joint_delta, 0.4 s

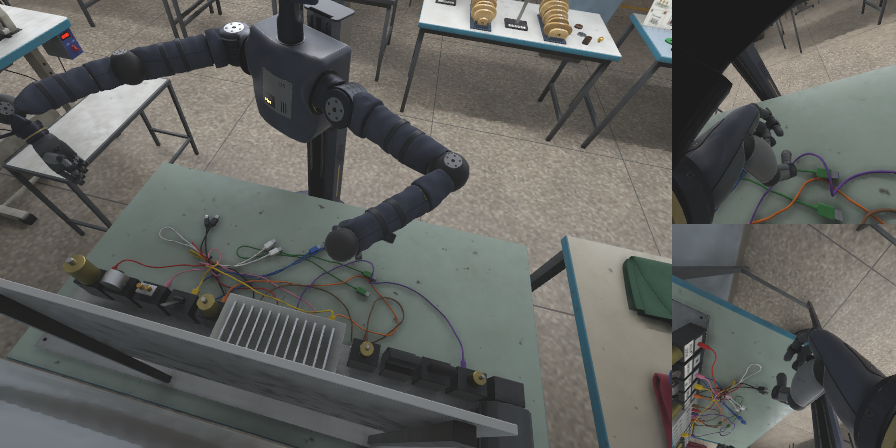R joints 86 29 -80 28 -67 99 -102, 656 -242 154, -24 91 -34, 9 -33 -94, 10, tips 18 29 107, 18 65 108, 6 43 74, -10 41 66, -22 40 59. L joints 14 89 -24 107 -66 111 69, 268 457 94, -18 19 -97, 73 68 0, 13, tips 17 -27 106, 17 -67 107, 7 -43 74, -10 -40 66, -21 -39 60. Torso joints 653. Base. Camera 684 677 862, -46 -34 -82, -65 76 5

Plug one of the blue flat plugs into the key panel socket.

Rt500500499i500501500m500500500r500500500l500500500 L490482493527547397659501t500500500i500499500m500500500r500501499l500500500 B500500500
